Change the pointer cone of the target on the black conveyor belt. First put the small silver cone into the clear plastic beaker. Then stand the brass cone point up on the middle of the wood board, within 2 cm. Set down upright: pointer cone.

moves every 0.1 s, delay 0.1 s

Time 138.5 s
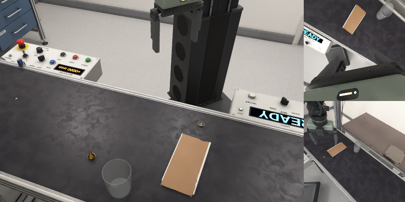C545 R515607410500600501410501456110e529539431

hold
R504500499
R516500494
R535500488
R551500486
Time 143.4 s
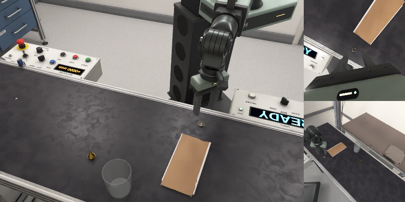C545 R542670403500600501410500456051e552604426

R500518500e500518500
R500511500e500511500
R500504500
hold
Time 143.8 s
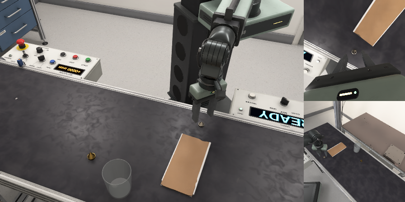C545 R542677403500600501410500456051e552609426

hold
R500503500e500503500
R500509500e500510500
R500517500e500516500
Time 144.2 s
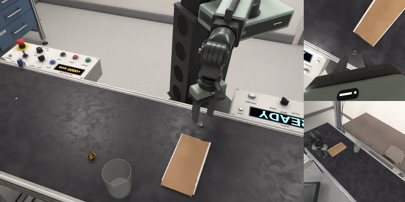C545 R542679403500600501410500456051e552611426

R500521500e500521500
R500519500e500519500
R500512500e500512500
hold
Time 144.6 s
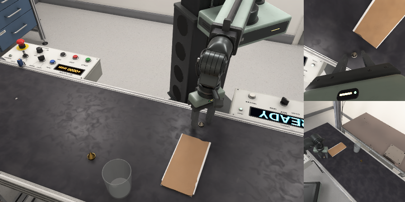C545 R542686403500600501410500456051e552619426

hold
hold
hold
R500500500500500500460
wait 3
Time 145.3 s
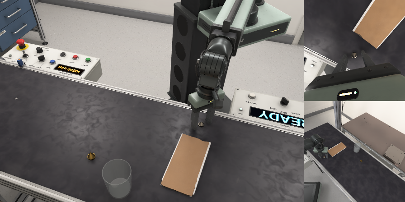C545 R542686403500600501410500456051e552619426

hold
hold
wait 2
R500498500
R500493500e500493500
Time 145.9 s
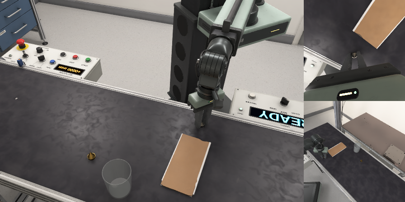C545 R542686403500600501410500456020e552618426

R500486500e500486500
R500479500e500481500
R500473500e500478500
R500470500e500478500
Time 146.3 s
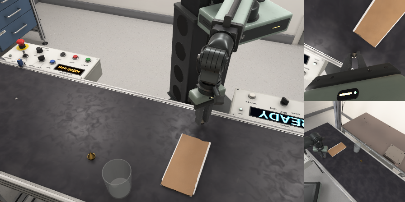C545 R542679403500600501410500456020e552611426

R500471500e500478500
R500471500e500478500
R500472500e500479500
R500472500e500479500
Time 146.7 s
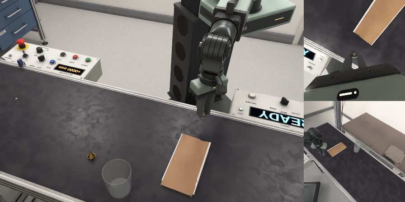C545 R542669403500600501410500456020e552600426

R500472500e500479500
R500475500e500479500
R500482500e500482500
R500491500
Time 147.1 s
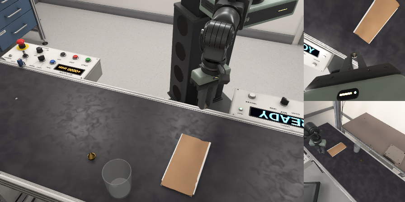C545 R542660403500600501410500456020e552591426

hold
hold
hold
hold
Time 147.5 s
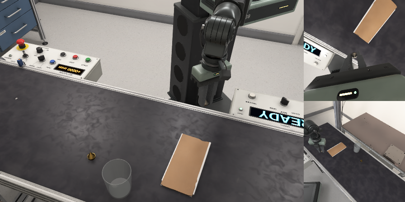C545 R542658403500600501410500456020e552591426

hold
R498500497
R494500492
R489500487
R484500481
R480500476
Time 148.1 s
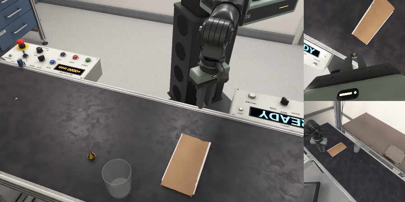C545 R539658399500600501410501456020e548591421

R476500472
R473500469
R468500466
R464500464
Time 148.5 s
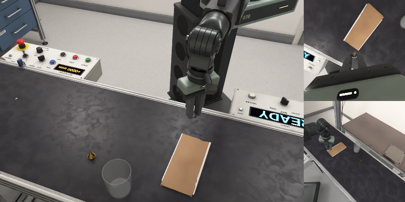C545 R528658386500600501410501456020e536591407

R462500463
R461500462
R459500463
R458500464
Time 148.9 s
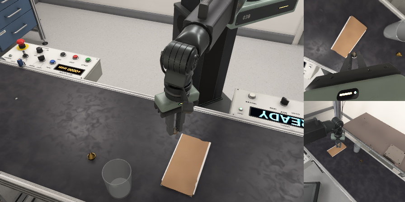C545 R510658370501600501410501456020e520591389

R458500465
R459500467
R461500470
R464500473
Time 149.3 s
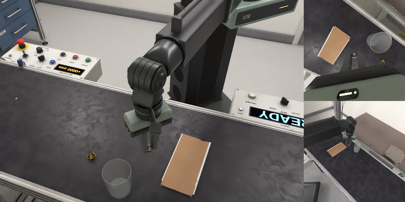C545 R492658355501600501410501456020e503591374

R467500477
R472500481
R477500485
R483500489
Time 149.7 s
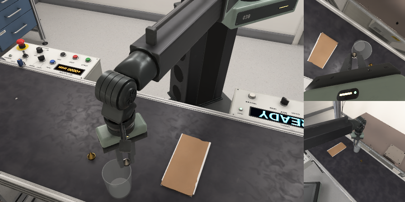C545 R478658345500600501410501456020e491591365

R489500493
R495500497
hold
hold
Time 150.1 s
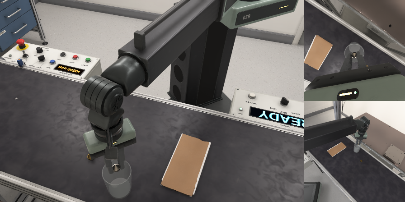C545 R474658342500600501410500456020e488591364

hold
R500504500e499504500
R500511500e499511500
R500519500e499518500
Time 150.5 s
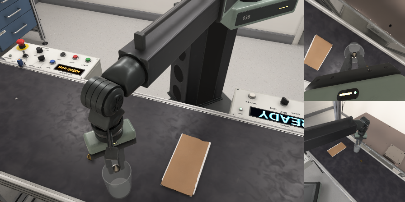C545 R474661342500600501410500456020e488593364

R500525500e499521500
R500529500e499522500
R500529500e500522500
R500528500e500521500
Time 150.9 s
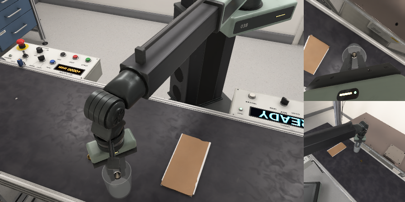C545 R474671342500600501410500456020e488603364

R500528500e500521500
R500528500e500522500
R500527500e500522500
R500524500e500522500
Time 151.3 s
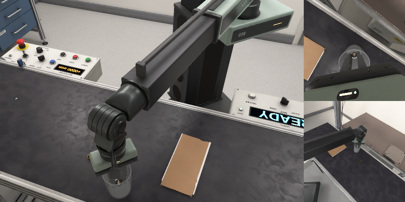C545 R474681342500600501410500456020e488613364

R500517500e500517500
hold
hold
R500499500500500500514
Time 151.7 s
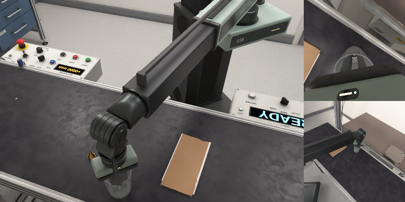C545 R474685342500600501410500456020e488617364

R500499500500500500505
hold
hold
hold
hold
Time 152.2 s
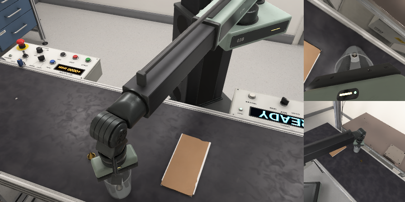C545 R474685342500600501410500456028e488617364

hold
hold
R500499500
R500495500e500495500
R500487500e500488500
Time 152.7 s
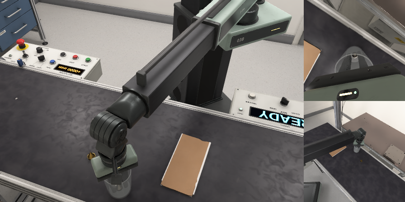C545 R474684342500600501410500456025e488616364

R500479500e500481500
R501474500e500478500
R500471500e500478500
R500472500e499478500
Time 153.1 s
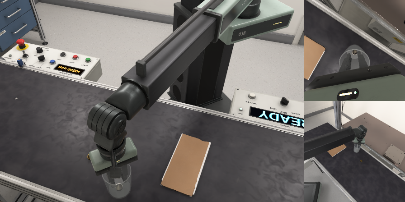C545 R474675342500600501410500456025e488607364

R500471500e499479500
R500472500e499479500
R500471500e499478500
R500473500e499478500
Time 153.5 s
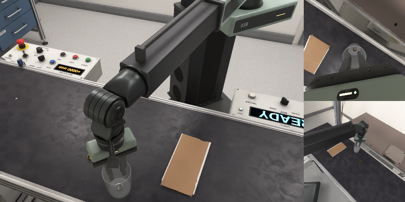C545 R474665342500600501410500456025e488597364

R500479500e500479500
R500487500e500487500
hold
hold
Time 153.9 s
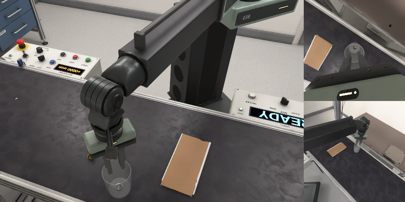C545 R474659342500600501410500456025e488591364

hold
hold
R499500501
R488500511
R467500531
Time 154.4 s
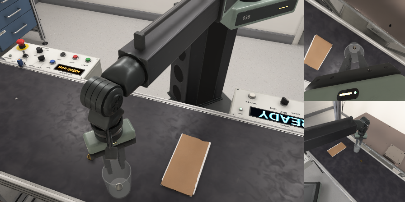C545 R472659344500600501410500456025e486591365

R449500551
R445500559
R457500549
R477500528
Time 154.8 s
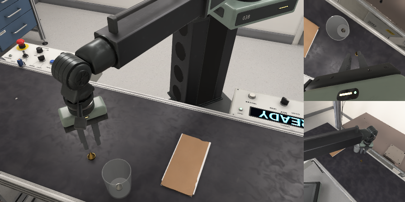C545 R451659367500600500410500456025e468591386

R492500510
hold
hold
R501500500500500500525
hold
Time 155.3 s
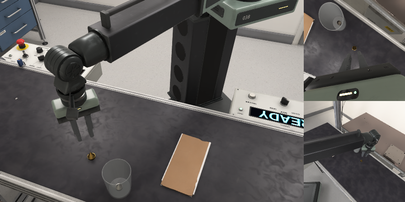C545 R449659369500600501410500456025e466591388

hold
hold
hold
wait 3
R500502499
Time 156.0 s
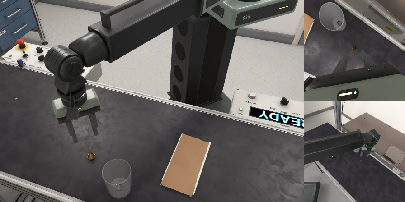C545 R449659369500600500410500456050e466591388

R500508500e499508499
R500516500e500516500
R500522500e499520500
R500527500e499522499
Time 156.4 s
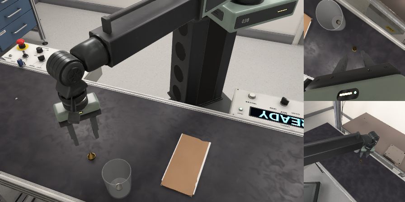C545 R449665369500600500410500456050e466597388

R500528500e500522499
R500528500e499522499
R500524500e500521499
R500517500e500517499
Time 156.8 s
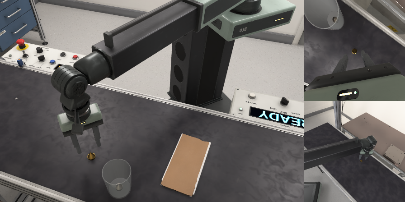C545 R449675369500600500410500456050e466608388

hold
hold
hold
hold
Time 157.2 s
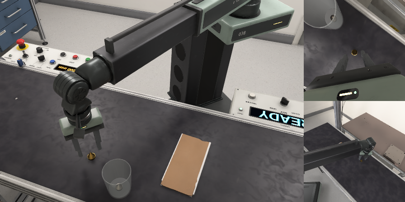C545 R449677369500600501410500456050e466609388

hold
R500502500
R500508500e499508500
R500516500e499516500
R500520500e500520499
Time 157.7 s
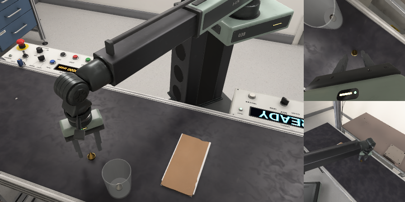C545 R449680369500600500410500456050e466613388

R500519500e500519499
R500513500e500513499
hold
hold
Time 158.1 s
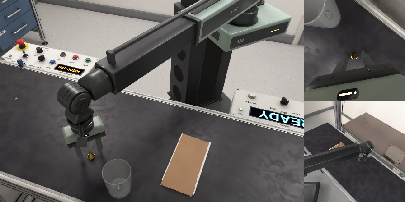C545 R449686369500600501410500456050e466619388

hold
hold
R500500500500500500464
hold
hold
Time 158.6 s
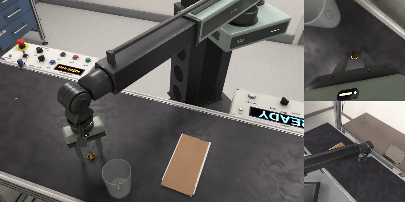C545 R449686369500600501410500456050e466619388

hold
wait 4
R500499500
R500494500e500494499
R500487500e500487499
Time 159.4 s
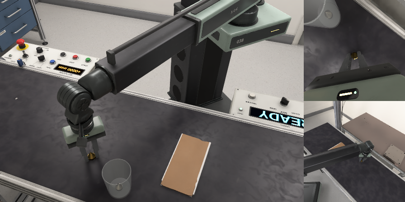C545 R449686369500600501410500456024e466618388

R500479500e500482499
R500473500e500478500
R500470500e500478500
R500471500e500478500
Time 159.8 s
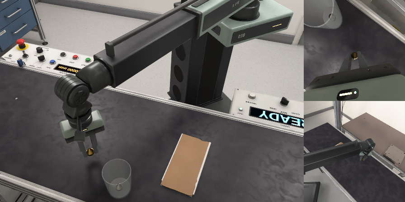C545 R449677369500600501410500456024e466608388

R500471500e500478500
R500471500e500478500
R500472500e500478500
R500472500e500479500
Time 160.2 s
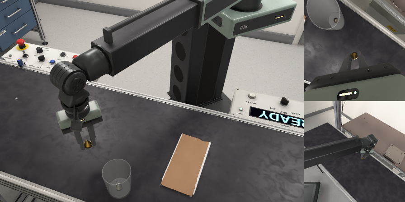C545 R449667369500600501410500456024e466598388

R500474500e500479500
R500480500e500481500
hold
hold
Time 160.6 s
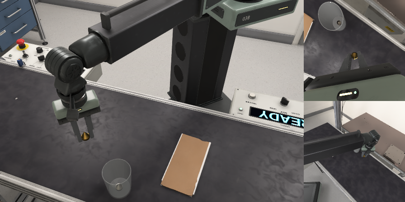C545 R449658369500600501410500456024e466591388

hold
hold
hold
R502499499
R513499497
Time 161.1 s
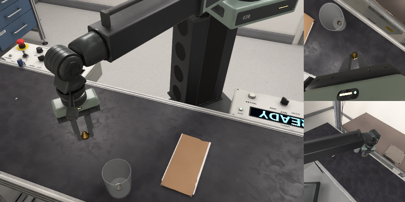C545 R449658369500600501410500456024e466591388

R533500492
R557500487
R575500486
R589499488
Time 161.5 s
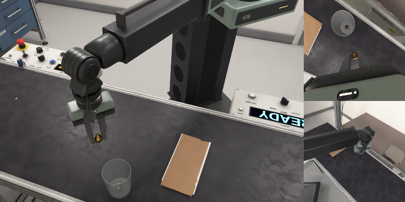C545 R468659365499600500410500456024e488591384

R595499492
R593500497
R583500502
R568500505
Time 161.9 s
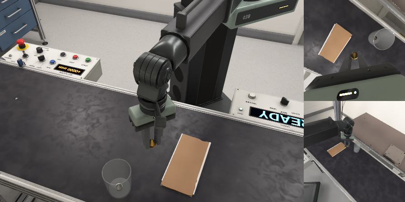C545 R508658362499600500410499456024e524591385

R549500505
R527500503
R509500501
hold
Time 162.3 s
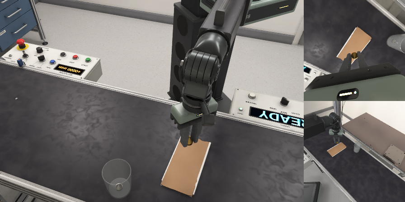C545 R526658364500600500410500456024e536591387

hold
hold
hold
R500504500e500505500
R500512500e500512500
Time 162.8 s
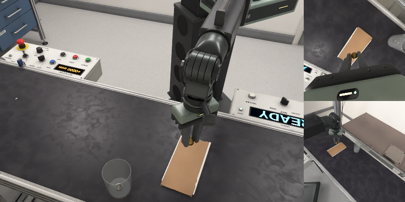C545 R526659364500600501410500456024e536591387

R500520500e500519500
R500525500e500522500
R500528500e500522500
R500527500e500522500
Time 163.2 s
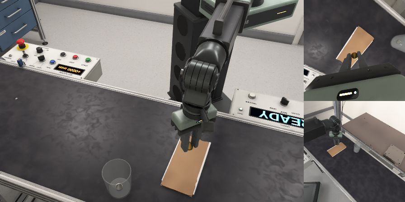C545 R526667364500600500410500456024e536601387

R500528500e500522500
R500527500e500521500
R500528500e500522500
R500527500e500522500
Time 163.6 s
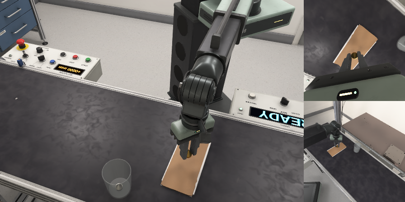C545 R526677364500600501410500456024e536611387

R500523500e500522500
R500515500e500515500
hold
hold
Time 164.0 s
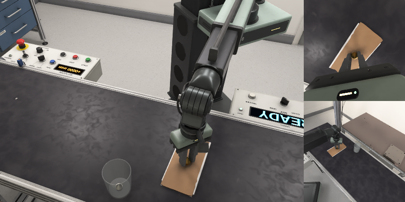C545 R526685364500600501410500456024e535617387

R500499500500500500536
hold
hold
hold
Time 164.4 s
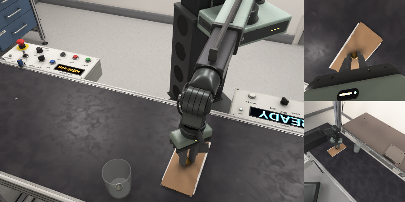C545 R526685364500600501410500456024e535617387

hold
hold
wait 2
R500499500
R500494500e500494500
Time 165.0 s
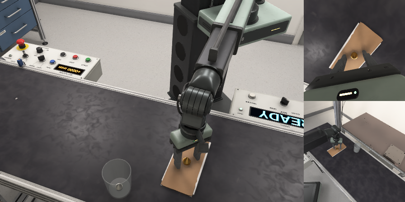C545 R526684364500600501410500456060e535617387

R500486500e500486500
R500478500e500481500
R500473500e500478500
R500471500e500478500
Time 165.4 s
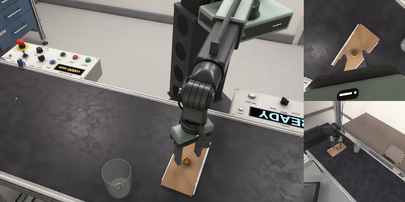C545 R526677364500600501410500456060e535609387

R500472500e500478500
R500472500e500478500
R500471500e500478500
R500472500e500479500
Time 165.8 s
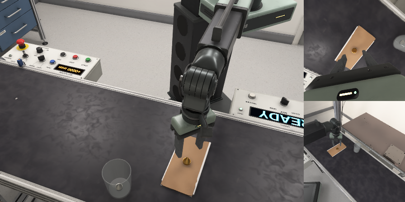C545 R526667364500600501410500456060e535599387

R500472500e500479500
R500475500e500479500
R500481500e500482500
hold
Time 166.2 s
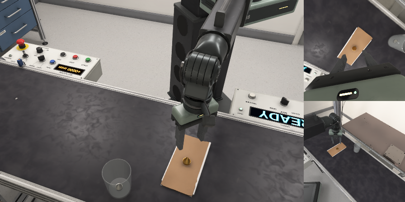C545 R526657364500600501410500456060e535590387

hold
hold
hold
hold
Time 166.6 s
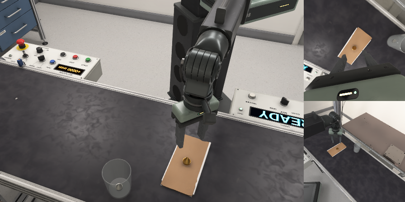C545 R526657364500600501410500456060e535589387

hold
hold
hold
hold
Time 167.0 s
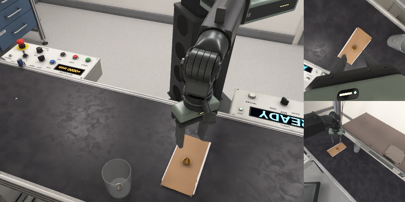C545 R526657364500600501410500456060e535589387

hold
hold
